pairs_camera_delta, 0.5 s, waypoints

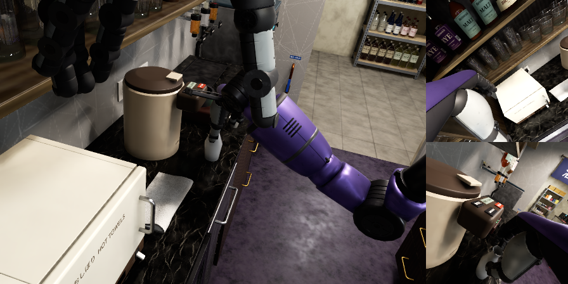R 8 -45 1229, -24 67 71, 19 -68 71, 49, tips 27 44 217, 42 119 219, 11 120 219, -17 70 116, -37 69 104. L -41 -60 386, -12 83 54, 95 25 -17, 168, tips 26 18 216, 37 -182 218, 7 -183 219, -22 -184 213, -49 -181 180. Camera 1671, 12 -83 -54

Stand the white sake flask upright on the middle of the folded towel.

R: position x=+0 y=+0 z=+0 grip=-14 thumb thumb_x=+0 thumb_y=+6 thumb_z=+0 index index_x=+0 index_y=-9 index_z=+0 middle middle_x=+0 middle_y=-8 middle_z=+0 ring ring_x=+0 ring_y=+0 ring_z=+1 little little_x=+0 little_y=+0 little_z=+0 | L: position x=+0 y=+0 z=+0
